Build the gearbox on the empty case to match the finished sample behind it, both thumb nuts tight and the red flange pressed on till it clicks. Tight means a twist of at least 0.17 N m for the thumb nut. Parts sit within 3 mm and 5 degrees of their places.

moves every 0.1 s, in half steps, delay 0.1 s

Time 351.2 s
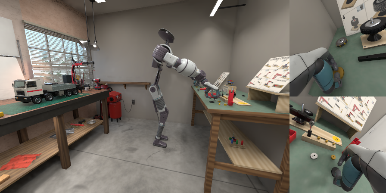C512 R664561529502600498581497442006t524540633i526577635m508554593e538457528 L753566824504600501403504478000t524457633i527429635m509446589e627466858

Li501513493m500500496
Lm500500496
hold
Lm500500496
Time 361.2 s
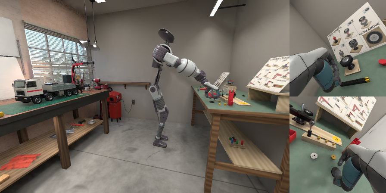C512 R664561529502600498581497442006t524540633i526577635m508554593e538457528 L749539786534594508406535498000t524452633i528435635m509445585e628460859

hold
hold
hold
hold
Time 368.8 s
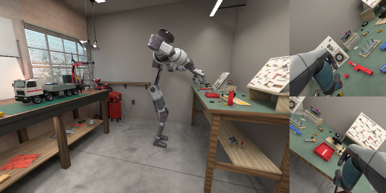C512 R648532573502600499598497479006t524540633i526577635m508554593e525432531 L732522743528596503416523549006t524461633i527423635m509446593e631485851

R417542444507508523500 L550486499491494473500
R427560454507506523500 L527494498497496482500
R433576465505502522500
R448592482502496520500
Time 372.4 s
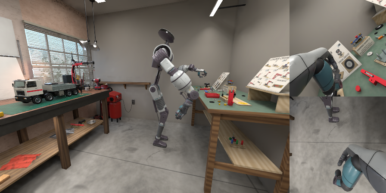C512 R574599507427551454523582553006t524540633i526577635m508554593e538465529 L743519743546589499420542543006t524461633i527423635m509446593e628495847

R495500491498496503500
hold
hold
R495510509494496488500 L484506520499496507500
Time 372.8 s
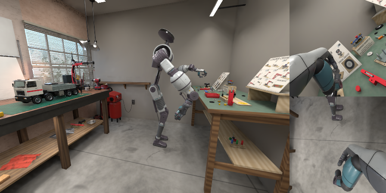C512 R572599505427548452520583553006t524540633i526577635m508554593e539466529 L743519743546589499420542543006t524461633i527423635m509446593e628495847

R493518518491490473500 L466510542499492514500
R490518522488490467500 L453512559499488517500
R493514522489490468500 L449514564499488520500e460432540
R494516521492490471500 L449518564499488520500e448468527
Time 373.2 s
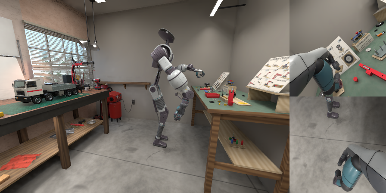C512 R572602508438556445531582549006t524540633i526577635m508554593e535460529 L736521751538593500414535537006t524461633i527423635m509446593e624487853

R495518519492490468500 L449518567500486523500e430522511
R491522521492490468500 L443524572500484526500e419546502
R490520522489488466500 L438520581500482526500e418532504
R491520524489488463500 L434520586500482528500e423514507
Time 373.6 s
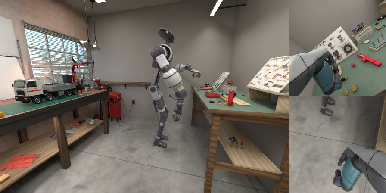C512 R571606512455564437544577546006t524540633i526577635m508554593e531453529 L724526765523597502407521529006t524461633i527423635m509446593e610488856

R490522525490488464500 L437522583502484527500e431510503
R493520522492488468500 L443520575501486524500e436510500
R492520519492488471500 L448524568501486524500
R492520517491490473500 L450526565500484526500
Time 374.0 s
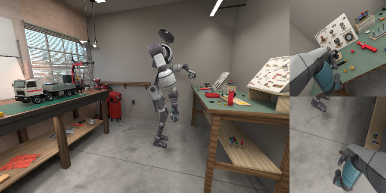C512 R570610516475567430558568545006t524540633i526577635m508554593e529450529 L711530782506600503402505518006t524461633i527423635m509446593e594492857

R493520518490490471500 L452530564500484526500
R494520521489490468500 L453542565499484527500
R493522522489488466500 L455556566499484530500
R493526522489488466500 L457574560504490521500
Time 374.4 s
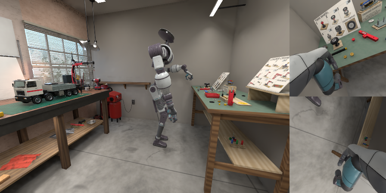C512 R570614520493565425568558544006t524540633i526577635m508554593e528452530 L700537795488599501401488507006t524461633i527423635m509446593e584493856

R493528525489486463500 L462588551509504507500e451502494
R493520518491490473500 L469600539514514498500
R497510510496494486500 L479606527515516494500
L488612516513516490500
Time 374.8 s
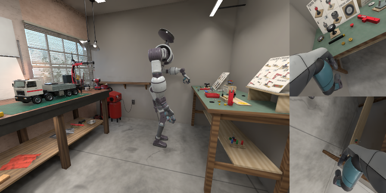C512 R569619524511560421576546546006t524540633i526577635m508554593e527460531 L693555805483598508402482509006t524461633i527423635m509446593e575494855

L495616509512516492500
L498616506512516492500
L500614503512516492500
L499614502510516490500
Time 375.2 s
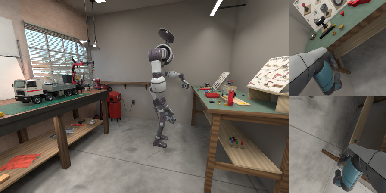C512 R569619524512560421576546546006t524540633i526577635m508554593e527461531 L693579807489598518403486519006t524461633i527423635m509446593e571499852

L499614502510516490500
L500616503510516490500
L500616503512516492500
L500616503512516492500
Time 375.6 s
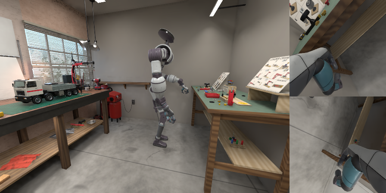C512 R569619524512560421576546546006t524540633i526577635m508554593e527461531 L693602809496596526405489528006t524461633i527423635m509446593e571508847

L500614500510516490500
L500614500509516492500
L500614503510516490500
L502616504510516490500
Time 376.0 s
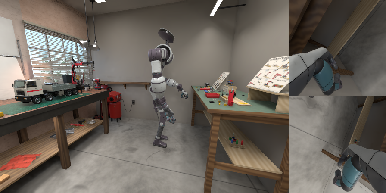C512 R569619524512560421576546546006t524540633i526577635m508554593e527461531 L693626810504594534408490538006t524461633i527423635m509446593e571519839

L499616502509516492500
L502608501511514493500
L500596500511514493500
L501578498508512493500
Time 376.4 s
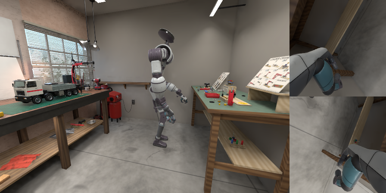C512 R569619524512560421576546546006t524540633i526577635m508554593e527461531 L694651812513590541412492547006t524461633i527423635m509446593e574532826

L500558500505508494500
L503534500502504497500
hold
hold
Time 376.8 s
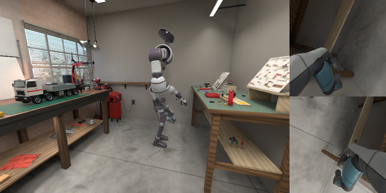C512 R569619524512560421576546546006t524540633i526577635m508554593e527461531 L694659812517589542414492550006t524461633i527423635m509446593e575537821

hold
L500472500497496500500
L502440501494490501500
L502408501490486503500
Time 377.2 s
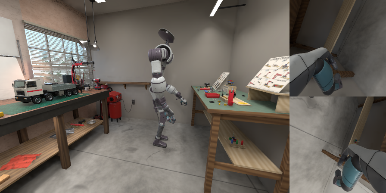C512 R569619524512560421576546546006t524540633i526577635m508554593e527461531 L694655812516589542413493549006t524461633i527423635m509446593e575536822

L502394501489482504500
L503384500488480506500
L503384500488480506500e484446549
L503382500488480506500
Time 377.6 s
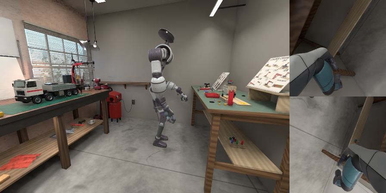C512 R569619524512560421576546546006t524540633i526577635m508554593e527461531 L694631811508593535407494537006t524461633i527423635m509446593e569524833

L502382501488480506500
L502380501488480506500
L502380501488480506500
L503380500488478506500
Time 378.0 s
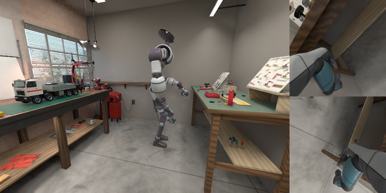C512 R569619524512560421576546546006t524540633i526577635m508554593e527461531 L694609811502596528404494526006t524461633i527423635m509446593e567517839

L503382500488478506500
L503382500488480506500
L502380501488480506500
L502380501488480506500
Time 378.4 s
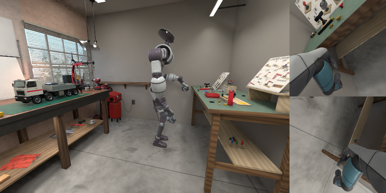C512 R569619524512560421576546546006t524540633i526577635m508554593e527461531 L694585810496598519401493513006t524461633i527423635m509446593e565509844

L503380502488480506500
L506382502488480506500e512474520
L510382500488478506500e523478519
L521384499487476507500e542484518
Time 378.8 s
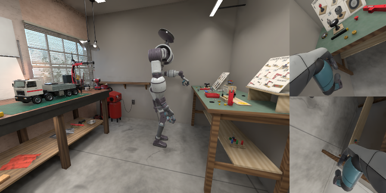C512 R569619524512560421576546546006t524540633i526577635m508554593e527461531 L694561810491599510400491500006t524461633i527423635m509446593e565504848

L537388499484476508500e559486519
L548404500479476507500e572488516
L557420502477476507500
L562438503472474506500
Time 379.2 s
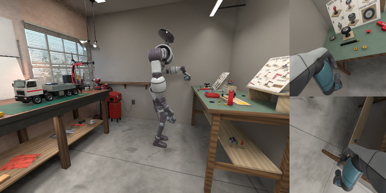C512 R569619524512560421576546546006t524540633i526577635m508554593e527461531 L701540809486599495402486485006t524461633i527423635m509446593e575501851

L564448503471474505500
L570460502468474505500
L576464501468476505500
L584472501469476503500
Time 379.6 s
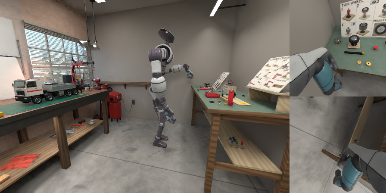C512 R569619524512560421576546546006t524540633i526577635m508554593e527461531 L714530808485595471407477471006t524461633i527423635m509446593e589501852

L588476499469474503500
L591480498469474503500e570486499
L591480498469474503500
L590480500469474503500
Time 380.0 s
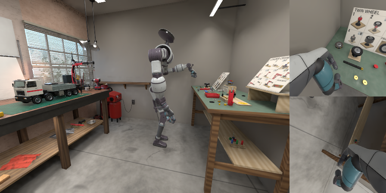C512 R569619524512560421576546546006t524540633i526577635m508554593e527461531 L732524807489585449414466462006t524461633i527423635m509446593e604499852

L590482500468474502500
L588484499469474501500
L587484497470474502500
L572486496476478501500
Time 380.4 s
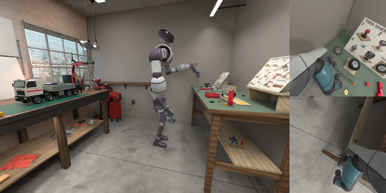C512 R569619524512560421576546546006t524540633i526577635m508554593e527461531 L751519806497571430422454457006t524461633i527423635m509446593e618497850

L557490497482484501500
L530496498490490500500
hold
hold
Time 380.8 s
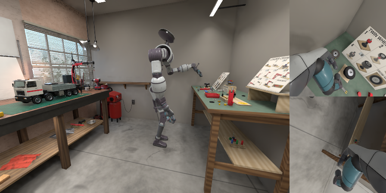C512 R569619524512560421576546546006t524540633i526577635m508554593e527461531 L761517806503563422428448455006t524461633i527423635m509446593e627498847

L498500499
R496502502502500501500
R483514512504498511500
R467530522508496522500
